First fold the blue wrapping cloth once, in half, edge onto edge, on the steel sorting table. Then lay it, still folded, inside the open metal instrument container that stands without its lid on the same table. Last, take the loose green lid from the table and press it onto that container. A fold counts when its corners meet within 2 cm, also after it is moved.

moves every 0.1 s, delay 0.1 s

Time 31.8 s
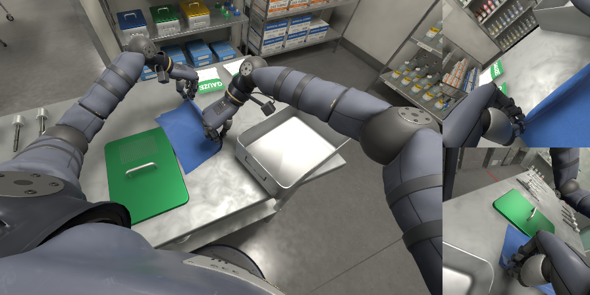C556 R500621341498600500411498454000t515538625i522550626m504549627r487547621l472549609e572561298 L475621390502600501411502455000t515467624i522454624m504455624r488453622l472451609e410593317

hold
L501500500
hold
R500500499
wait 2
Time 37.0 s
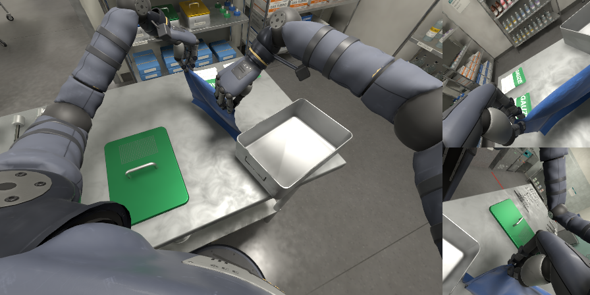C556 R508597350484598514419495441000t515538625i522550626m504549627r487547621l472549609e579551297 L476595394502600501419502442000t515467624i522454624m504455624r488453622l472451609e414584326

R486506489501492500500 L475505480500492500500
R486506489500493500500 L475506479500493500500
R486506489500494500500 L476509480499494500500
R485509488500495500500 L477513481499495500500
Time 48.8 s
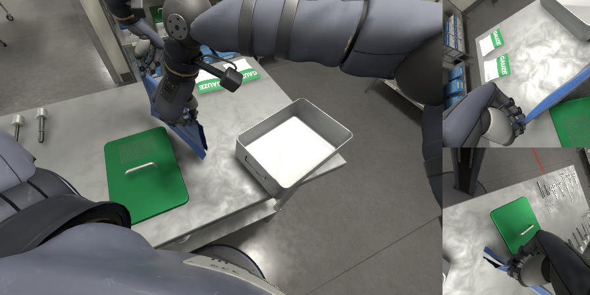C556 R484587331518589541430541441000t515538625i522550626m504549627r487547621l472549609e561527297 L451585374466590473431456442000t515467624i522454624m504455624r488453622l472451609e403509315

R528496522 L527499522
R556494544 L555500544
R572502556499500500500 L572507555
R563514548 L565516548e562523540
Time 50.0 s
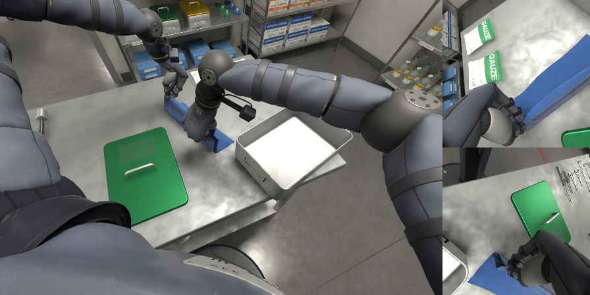C556 R492613338518590540430541441000t515538625i522550626m504549627r487547621l472549609e566554298 L459614381465590473431456442000t515467624i522454624m504455624r488453622l472451609e414520328

R472509478 L472510479
R476513483e488518499 L476514484
R485515488e488520499 L484515488
R490512490e491513499 L490512490
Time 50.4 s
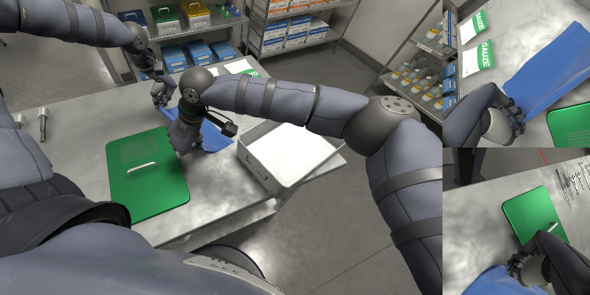C556 R484617331519589541431541441000t515538625i522550626m504549627r487547621l472549609e563557300 L451618374466590473431457442000t515467624i522454624m504455624r488453622l472451609e408521325

R493506493 L493507492
hold
R498500499
L501500501
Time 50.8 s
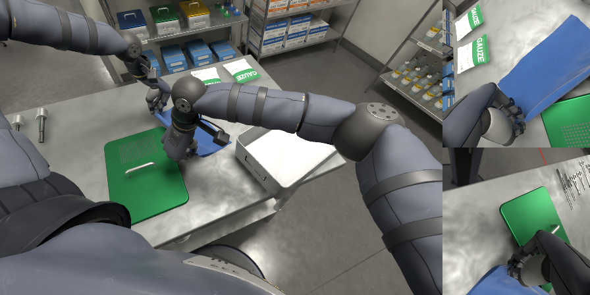C556 R480619329518589541431541441000t515538625i522550626m504549627r487547621l472549609e560560300 L448620372466590473431457442000t515467624i522454624m504455624r488453622l472451609e404522323

hold
hold
R501500500
R501500500 L500499500
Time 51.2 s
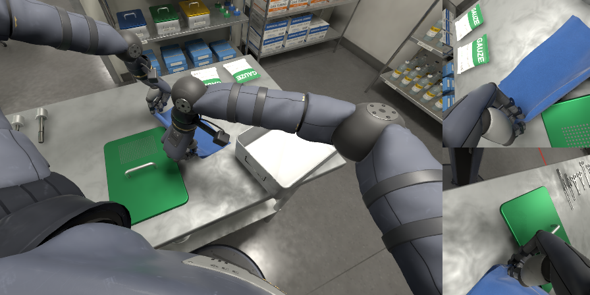C556 R480620328518590541431541441000t515538625i522550626m504549627r487547621l472549609e559560299 L447620372466590473431456442000t515467624i522454624m504455624r488453622l472451609e403522322

L501499501
hold
R501500500
R501500500
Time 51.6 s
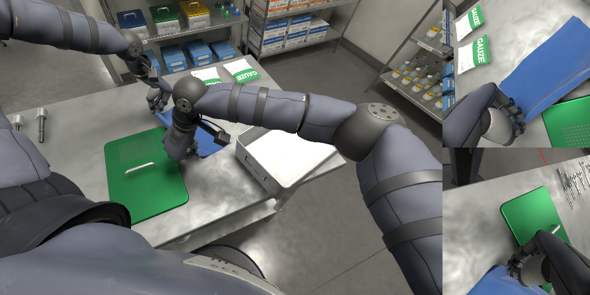C556 R480620329518590541431541441000t515538625i522550626m504549627r487547621l472549609e560560299 L448620372466590473431456442000t515467624i522454624m504455624r488453622l472451609e404522323

L499500499501500499500
R500501500500500501500 L498500498503500496500
R500501500499500501500 L496500497506500492500
R499501499499500501500 L494501496508500489500
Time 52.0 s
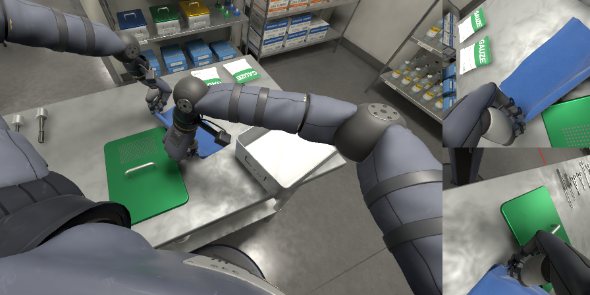C556 R481620329517590540430540441000t515538625i522550626m504549627r487547621l472549609e560561299 L447620372469592476430461441000t515467624i522454624m504455624r488453622l472451609e402522321

R499501499499500502500 L494501495509500488500
R499502499499500502500 L494501495510500488500
R500502499498500502500 L494501495510500488500
L493501495510500488500e469539466
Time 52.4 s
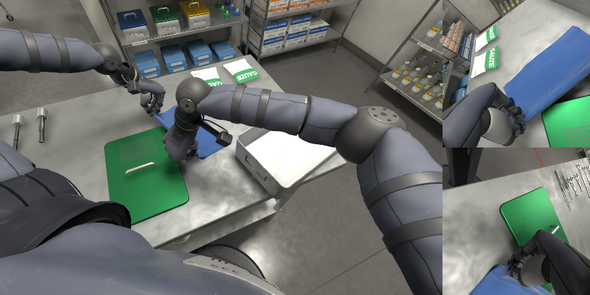C556 R480621328515591539429538440000t515538625i522550626m504549627r487547621l472549609e561562299 L446621371486598489425483437000t515467624i522454624m504455624r488453622l472451609e389530311

R500501500499500502500 L496502495509500488500e469558460
R500502499499500502500 L498502495508501489500e477579457
R500502499 L496502496508500490500e489578460
R500501500499500501500 L495502496507499491500
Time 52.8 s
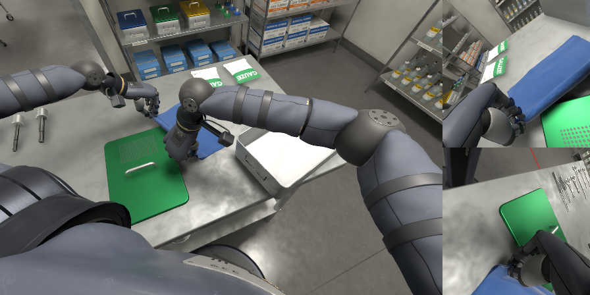C556 R480622328513592537428535439000t515538625i522550626m504549627r487547621l472549609e562563299 L445622369504600503423504436000t515467624i522454624m504455624r488453622l472451609e376554295

R500501500499500501500 L495502496506500492500
L497501498
hold
L500500500500500500500
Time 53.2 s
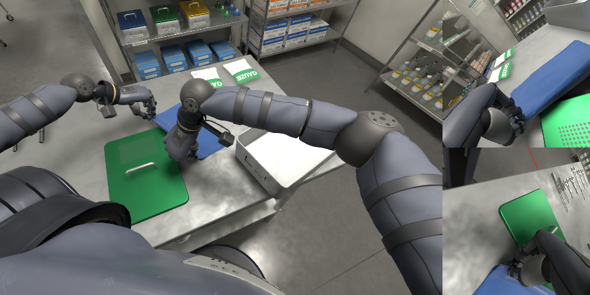C556 R480622328512592536428533439000t515538625i522550626m504549627r487547621l472549609e562564299 L443622369513599510424516437000t515467624i522454624m504455624r488453622l472451609e375572284

hold
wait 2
R500500499
L499500499
hold
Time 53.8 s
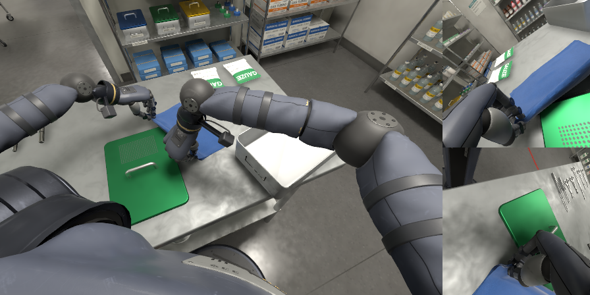C556 R480622328512592536428533439000t515538625i522550626m504549627r487547621l472549609e562564299 L443622368513599509424516437000t515467624i522454624m504455624r488453622l472451609e375572284

hold
hold
hold
R500500500t501515495i499493497m500495497r500501500l500501500 Lt501491497i499505498m500500499r500499500l500499500
Rt501507497i499501499m500502498r500507501l500506500 Lt501495499i499497501m500493501r500493500l500494500
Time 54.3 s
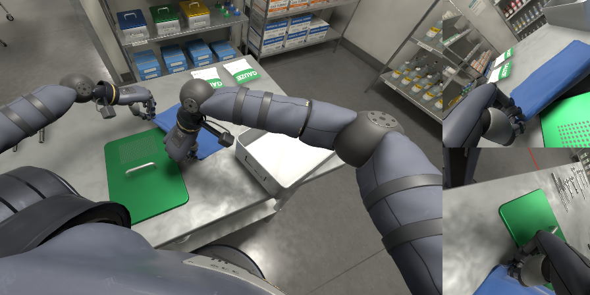C556 R480622328512592536428533439000t515538625i522551626m504549627r487547621l472549609e562564299 L443622368513599509424516437000t515467624i522454624m504455624r488453622l472451609e375572283

Rt500497499i499508500m500510499r500513501l499512500 Lt500501500i500488501m500486501r499484502l500488500
Rt500491500i499511500m500513499r500516501l500512500 L500500500t500503501i500485502r500489500l500487500
Rt500490501i500511500m500511500r500510500 Lt500505501i500484501m500488500r500492499l500493500
Rt500494500i500506500m500505500r500504499l501506500 Lt500503501i499493500r500496499l501494500
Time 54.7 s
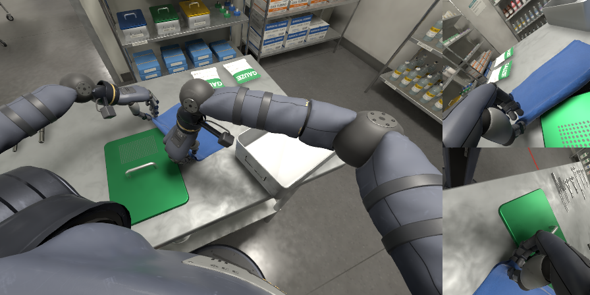C556 R480622328512592536428533439012t515533624i521560626m504561625r487562622l472561609e562564299 L443622368513599509424516437012t515468624i522441626m504442625r487440622l472438609e375572283

Ri500501500r500501499 Lm500496500
Lr500498500
hold
hold
R500488499 L498490498t500507500i500493500m500493500r500493500l500493500
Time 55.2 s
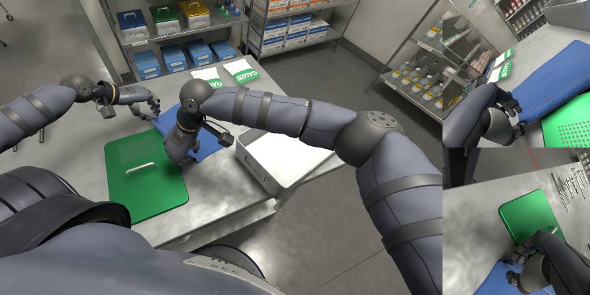C556 R480622328512592536428533439018t515530624i521563626m504564625r487564621l473566609e562564299 L443622368513599509424516437019t515470625i521436626m504437625r487436622l473434609e375572283

R502476500499501501500 L497479496t500511500i500489500m500489500r500490500l500490500
R514465500499504502500 L503474493500503499500t500509500r500491500l500491500
R528460501499508504500 L513477491499507499500
R544464503498512505500e549481493 L526486489498513498500
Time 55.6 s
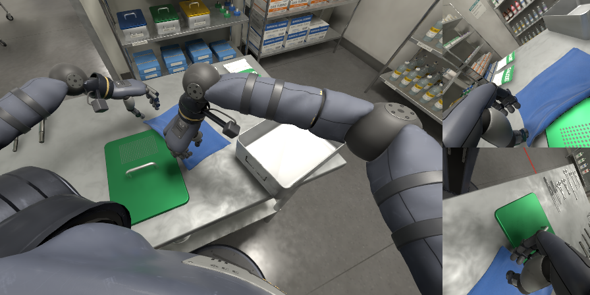C556 R484611328512593535425531442018t515530624i521563626m504564625r487564621l473566609e565560299 L444614366514599509422517439039t515480625i521426626m504426625r487426622l473424609e376573282

R552471503497514506500 L535495488497517498500
R546479502498512506500 L532500490498515498500e502474524
R534485502498509505500 L524501492499512499500
R528488501498508503500 L520501491499511498500e503464521
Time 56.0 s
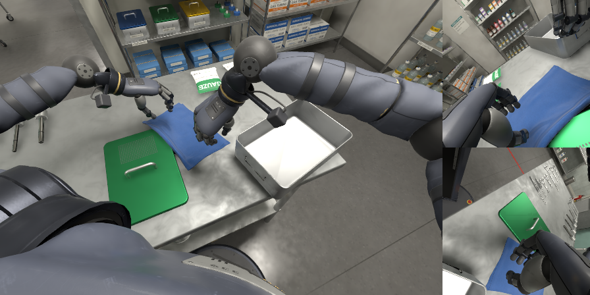C556 R502600328509595531413523455018t515530624i521563626m504564625r487564621l473566609e585554294 L456612361517598503411517457040t515480625i521425626m504426625r487425622l473423609e375565289

R527487501499508503500 L518500492499511498500e507437528
R532487502499509504500 L519500493500511499500e514433530
R539487502498510505500 L523501492500512500500
R543487502498511505500 L528501489500515499500
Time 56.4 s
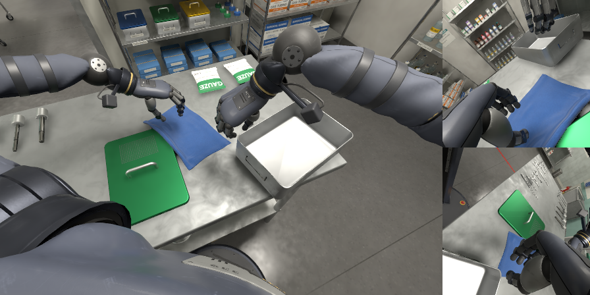C556 R515594329507596528407517467018t515530624i521563626m504564625r487564621l473566609e598553288 L464612358518598499406518472040t515480625i521425626m504426625r487425622l473423609e379542301

R548486502498513506500 L531501486501519499500
R555488503497516507500 L533501484502523499500
R562490503497517508500 L534501482503526500500
R564492503497518508500 L532501480503527501500
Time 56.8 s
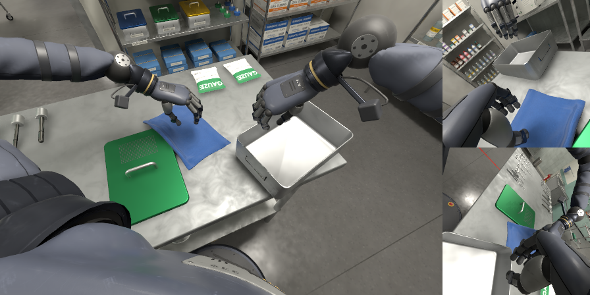C556 R537588330503597523401506487018t515530624i521563626m504564625r487564621l473566609e614554275 L478612352518598495402518501040t515480625i521425626m504426625r487425622l473423609e389534312

R564493503497518508500 L527501481503527502500
R563493503497517508500 L520502483504527502500
R562492503497517508500 L511502486504527503500
R562492503497517507500 L505502488505526505500e524490516
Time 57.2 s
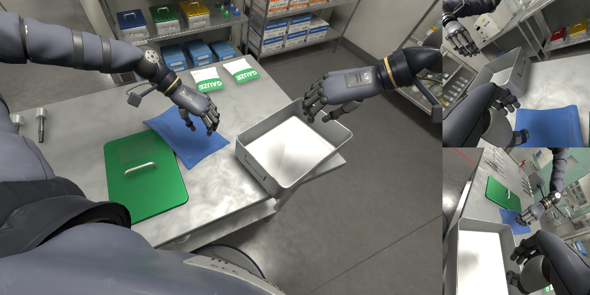C556 R564585331496598520401494512018t515530624i521563626m504564625r487564621l473566609e627556257 L488613344513599495410514541040t515480625i521425626m504426625r487425622l473423609e400532324

R563493503497517507500 L500501491504523505500e522489513
R564493503497518508500 L497501494504520505500
R563493502497518508500 L494501497503515505500
R562492502498517508500 L494500499502510504500
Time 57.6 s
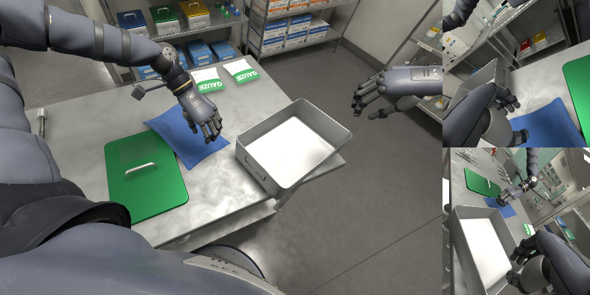C556 R591583332489598517409483538018t515530624i521563626m504564625r487564621l473566609e633557244 L487615340504600498428505569040t515480625i521425626m504426625r487425622l473423609e409529329

R561493503498517507500 L495500500
R558493503497516507500
R548494502497514506500 L500500500500500500500
R537496501498511504500 L500500500
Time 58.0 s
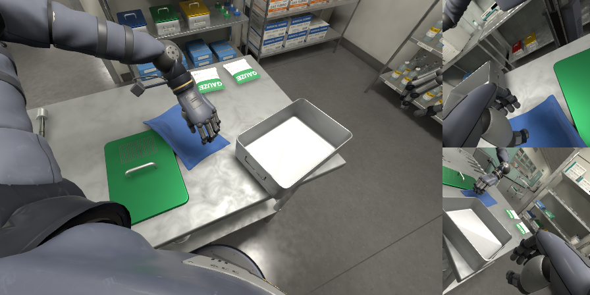C556 R616579332482597517423475559018t515530624i521563626m504564625r487564621l473566609e635556237 L486615340502600499432502573040t515480625i521425626m504426625r487425622l473423609e411527330

R521497501499506502500
hold
hold
R499500500
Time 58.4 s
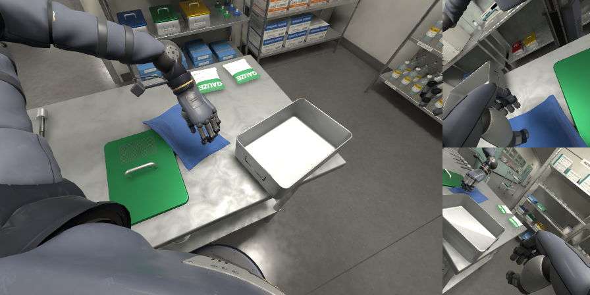C556 R624578333480597517429474565018t515530624i521563626m504564625r487564621l473566609e635556237 L486615340502600499432502573040t515480625i521425626m504426625r487425622l473423609e411527330

hold
L499500500
L497499502500499501500
L492497505501499501500
L487495507502498501500
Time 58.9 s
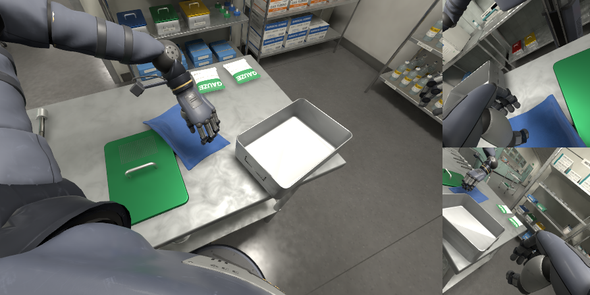C556 R624579333481597517429474565018t515530624i521563626m504564625r487564621l473566609e635556237 L485614341501600499432502573040t515480625i521425626m504426625r487425622l473423609e411527330

L483494508503497502500
L479494509503496503500e488492489
L476492510503495503500e487491487
L472491511503494503500e483493484
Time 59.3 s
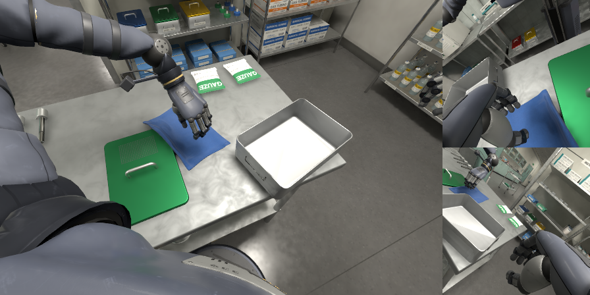C556 R624578333481597517429474565018t515530624i521563626m504564625r487564621l473566609e635556237 L478612344499600503429497570040t515480625i521425626m504426625r487425622l473423609e406526326

R500500500 L469490511503493503500e480496482
L467490510503493503500e478498480
L466491508503492503500e478499479
L465493506502492502500e477502477
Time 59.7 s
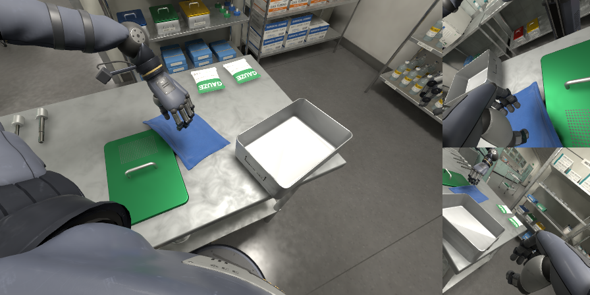C556 R624578333481597517429474565018t515530624i521563626m504564625r487564621l473566609e635556237 L465608349494600507422491562040t515480625i521425626m504426625r487425622l473423609e397524318

L466494503502492502500e477506476
L468496501501492501500e478511477
L471498498500492500500e479514477
L475501496500493500500e480518478
